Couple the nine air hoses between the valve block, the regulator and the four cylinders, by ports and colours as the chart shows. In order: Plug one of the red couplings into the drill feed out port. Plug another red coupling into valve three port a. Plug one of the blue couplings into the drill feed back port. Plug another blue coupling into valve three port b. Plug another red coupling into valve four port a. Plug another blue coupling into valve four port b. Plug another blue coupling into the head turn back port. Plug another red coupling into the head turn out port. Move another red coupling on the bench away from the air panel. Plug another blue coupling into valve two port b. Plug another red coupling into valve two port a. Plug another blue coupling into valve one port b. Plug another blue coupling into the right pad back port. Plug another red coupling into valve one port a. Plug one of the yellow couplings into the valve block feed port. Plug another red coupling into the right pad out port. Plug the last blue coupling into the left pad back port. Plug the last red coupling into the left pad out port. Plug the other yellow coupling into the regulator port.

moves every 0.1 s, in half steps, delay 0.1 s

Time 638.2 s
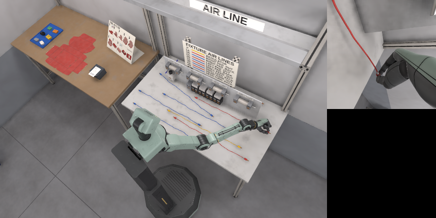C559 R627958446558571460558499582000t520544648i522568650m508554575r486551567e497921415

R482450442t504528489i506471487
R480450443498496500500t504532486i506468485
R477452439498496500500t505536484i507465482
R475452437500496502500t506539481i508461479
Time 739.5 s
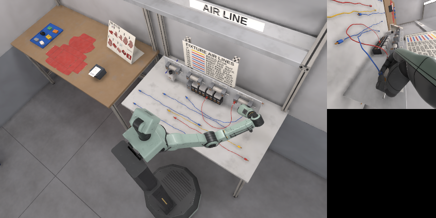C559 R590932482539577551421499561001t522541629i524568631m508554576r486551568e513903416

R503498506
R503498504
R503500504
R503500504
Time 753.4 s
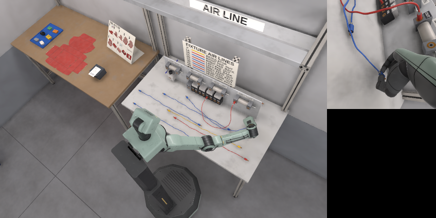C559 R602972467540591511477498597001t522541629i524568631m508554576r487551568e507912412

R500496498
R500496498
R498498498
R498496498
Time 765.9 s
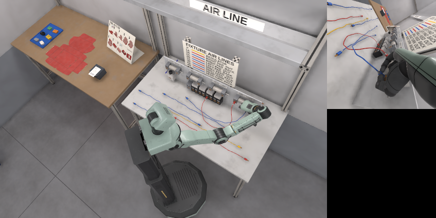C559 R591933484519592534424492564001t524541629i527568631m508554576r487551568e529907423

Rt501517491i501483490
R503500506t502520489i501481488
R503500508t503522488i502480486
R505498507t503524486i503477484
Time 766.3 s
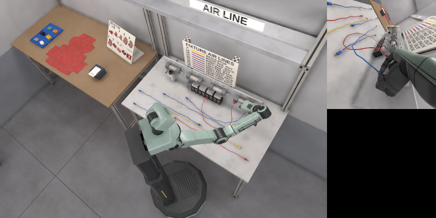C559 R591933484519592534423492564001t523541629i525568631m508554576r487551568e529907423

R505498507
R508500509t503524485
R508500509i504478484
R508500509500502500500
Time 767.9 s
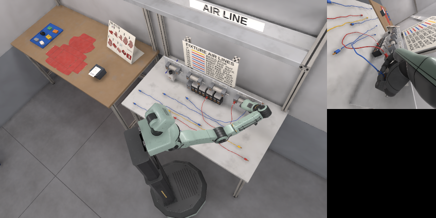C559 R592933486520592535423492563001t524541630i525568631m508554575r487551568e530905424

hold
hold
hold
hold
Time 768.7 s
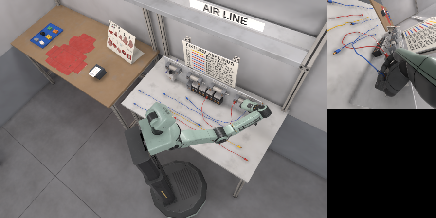C559 R592933486520592535422493563001t524541630i525568631m508554576r487551568e530906424

R497504496
R497504494
hold
hold
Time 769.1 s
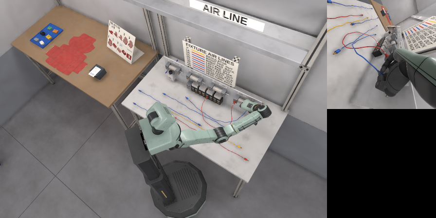C559 R592933486520592535423493563001t524541630i525568631m508554576r487551568e530906424

R497504496500500502500t501513493i502488493
R499504496t501500500i500499500
R500504498t500499500i500501500
hold
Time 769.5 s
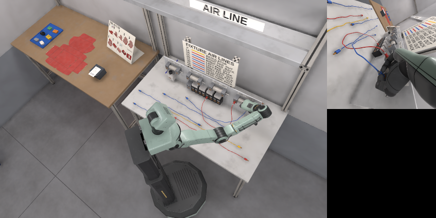C559 R592933486519592535423492563002t523541630i525569631m508554576r487551568e530906424

Rt500498500i500501500
Ri500501500
Rt501494500i500505500m500500501r500500501
Rt500492500i499510499m500499506r500498505
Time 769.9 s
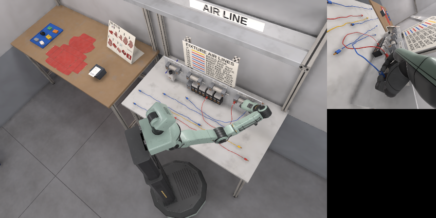C559 R592933485519592535423492563006t523538629i525571631m508554576r487551568e530906424

Rt499495499m500498509r500499506
Rt499499499i499504500m500498509r500499506
R498490498502500498500m500500507r500499506
R495478497505500495500i500499500r500499505
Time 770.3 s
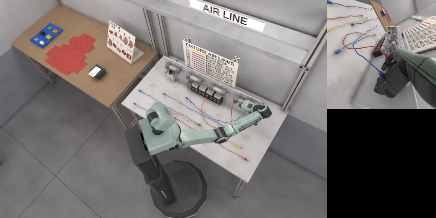C559 R592932485520591535423492563013t523534628i523579630m508552587r487549576e530906423

R491468493511504492500t500501500i500499500m500501503r500499504
R486460490514508489500
R476462490516510487500
R464466492516514487500
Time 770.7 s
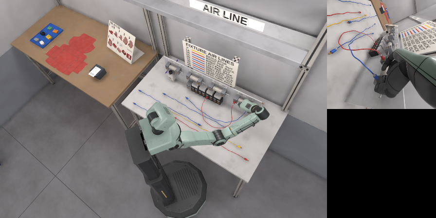C559 R589924484529586542425493566012t523534629i523578630m508553590r487548579e525914420

R457474495516516489500
R452484502515518493500
R447494509511520502500
R446498517506522513500
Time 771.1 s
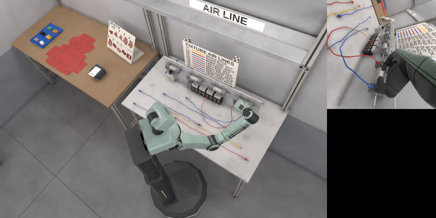C559 R579920484540580546435489576012t523534628i523578630m508553590r487548579e513925417

R443498524503522520500
R440498527501522520500
R436500531499522520500
R431498536502524522500
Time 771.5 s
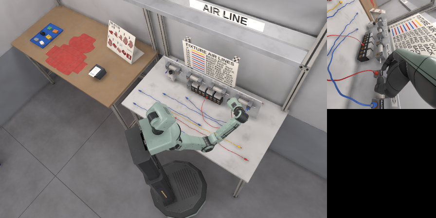C559 R566920490535585540452480586012t523534628i523578630m508553590r487548579e504931419

R429498537502524522500
R428500539501522520500
R428500541501522520500
R430500540499522520500
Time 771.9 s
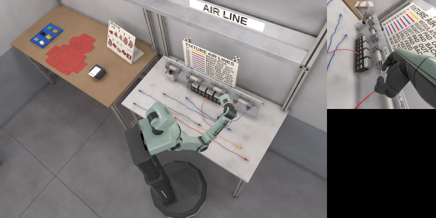C559 R549920499528590535473473592012t523534628i523578630m508553590r487548579e494936422

R430500540500522522500
R432500542502522522500
R434498542501524520500
R436496541501524520500
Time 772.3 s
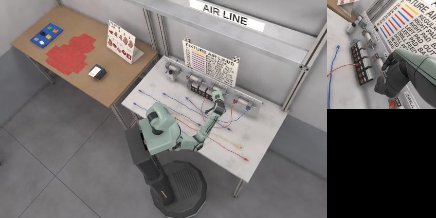C559 R534920508519593530495470595012t523534628i523578630m508553590r487548579e485938426

R438498541501522520500
R442504538501522520500
R442510538501524520500
R444516538501524520500
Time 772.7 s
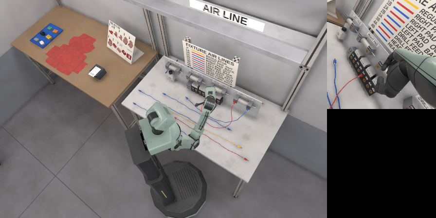C559 R520921517509595528517470594012t523534628i523578630m508553590r487548579e478940429

R442522538502522522500
R442528540502522522500
R442532540501524520500
R442538540501524520500
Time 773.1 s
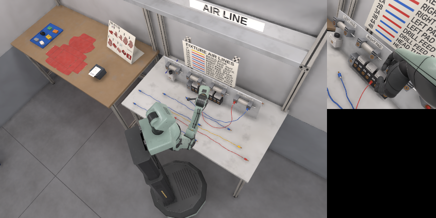C559 R506927526498596529539474588012t523534628i523578630m508553590r487548579e470941430

R444544538501522520500
R448548537501522520500
R449552535501524520500
R451554533501524520500
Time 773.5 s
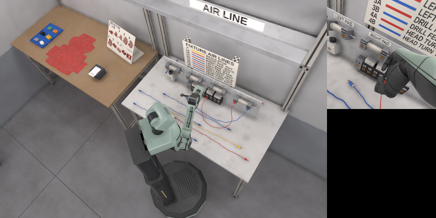C559 R494938535488595530558482579012t523535628i523578630m508553590r487548579e463943428

R455556532501522520500
R458560529501522520500
R462560527501524520500
R466558524501524520500
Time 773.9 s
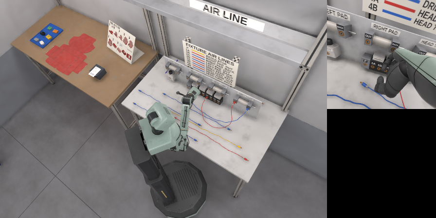C559 R484951542479592534573492567012t523535628i523578630m508553590r487548579e458944427

R472562523501520518500
R475570522500512512500
R481570519501506506500
R487566517
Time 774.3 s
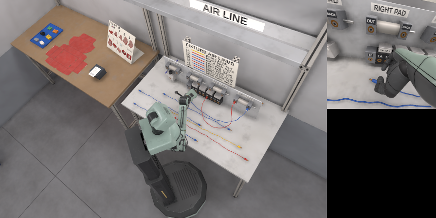C559 R478965547474589536581499559012t523535628i523578630m508553590r487548579e456944425

R492556514
R498540511
R499524506
R500510502
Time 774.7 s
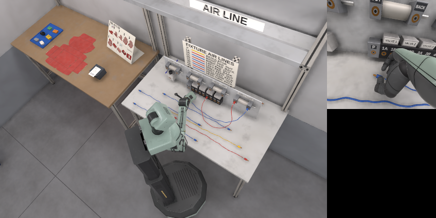C559 R477975550474589537581499559012t523535628i523578630m508553590r487548579e456944425

hold
hold
hold
R500504500
R500508500
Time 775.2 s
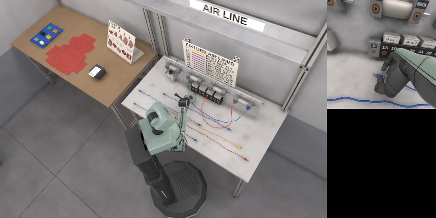C559 R477975550474589537581499559012t523535628i523578630m508553590r487548579e456945425

R500510500500498500500
R500512500
R500514500
R500512500500498500500
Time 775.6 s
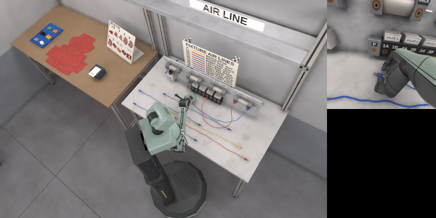C559 R477978550474589536580499560012t523535628i523578630m508553590r487548579e456945424

R500510500
R500508500
R500506500
hold
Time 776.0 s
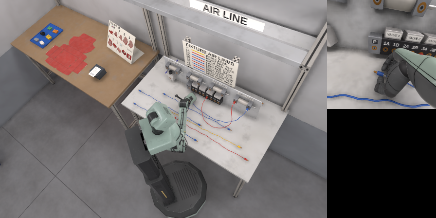C559 R477980550473589536580499561012t523535628i523578630m508553590r487548579e456945424

hold
hold
hold
R500502500
R500504500
R500504500
R500504500t499500500
R500504500t499500501
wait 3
Rt498499501
hold
R500504500
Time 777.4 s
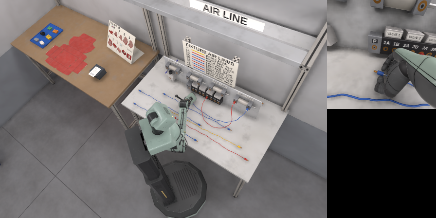C559 R477980550473589536580499561011t523535629i523578630m508553590r487548579e456945424

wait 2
Rt499503500i500497500
R500504500t499504500i500495500
hold
Rt500503500i501495500
Ri501495500
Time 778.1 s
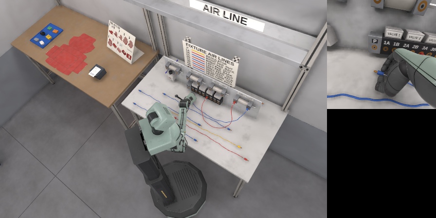C559 R477980550473589536580499561005t523539628i524573631m508553590r487548579e456945424

R500502500i501495500
Rt499502500i500495500
Rt500499500i500499499
Rt500501499i500498498m500500498r500500498
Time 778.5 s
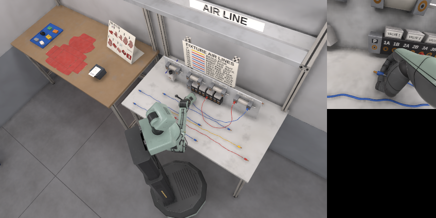C559 R477980550473589536580499561002t523540628i524569631m508553590r487548579e456945424

R500504500t500502499m500499496r500500496
Rt500503499i501496499
Rm500500496r500500496
Rm500500496r500500497
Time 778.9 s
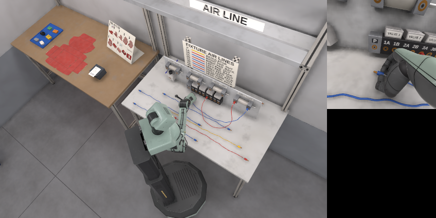C559 R477981550473589536580499561001t523540628i525568630m508552585r487549575e456945424

Rm500500496r500500497
Rm500500496r500501497
Rm500500496r500501497
hold
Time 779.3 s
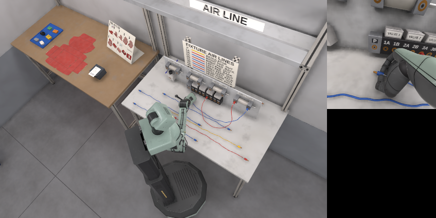C559 R477981550473589536580499561001t523540628i525568630m508553580r487549571e456945424

Rm500501498r500501498
hold
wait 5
R500498500t500507498i500494497r500500501
R500494500t500510496i501491495
